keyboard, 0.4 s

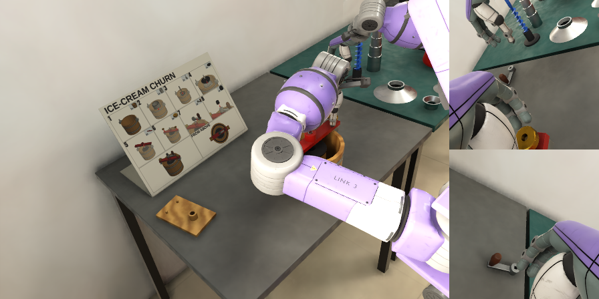R 288 596 1130, 0 100 0, -42 0 91, 47, tips 15 16 124, 24 77 125, 7 78 125, -10 40 66. L 214 612 889, 0 100 0, -19 0 -98, 39, tips 15 -20 124, 24 -74 125, 7 -74 125, -10 -40 66. Base. Camera 1557, -9 61 79, 99 14 0

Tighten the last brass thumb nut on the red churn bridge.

L> q30
